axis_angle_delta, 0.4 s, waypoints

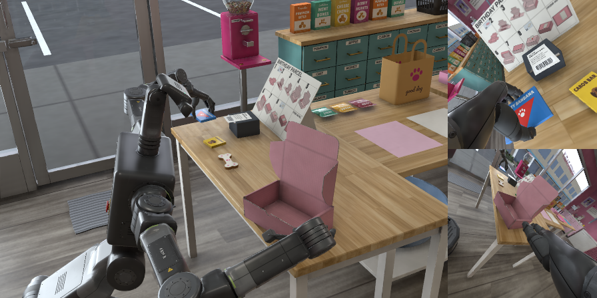R 467 -369 903, 6 16 -98, 34 92 17, 30, tips 55 104 74, 27 143 97, 5 153 102, -18 145 97, -40 123 85. L 312 813 841, 0 0 -100, -95 -31 0, 75, tips 16 -6 125, 20 -97 127, 4 -95 125, -12 -94 121, -28 -94 107. Base. Camera 152 -1347 1738, 10 89 -45, 99 -14 -5

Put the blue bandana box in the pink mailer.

right position: 0.0 0.0 0.0; rotation: 0.99 0.13 0.00 0.1; index: 0.0 0.0 0.0; middle: 0.0 0.1 -0.1; ring: 0.0 0.0 0.0
left position: -1.2 -6.3 4.9; rotation: -0.04 0.00 -1.00 6.2; gripper: 6.0; thumb: -0.1 -1.6 -0.1; index: 0.0 0.3 0.1; middle: 0.0 0.9 -0.1; ring: 0.0 0.4 0.0; little: 0.0 0.0 0.0
base: 0.0 0.0 0.0
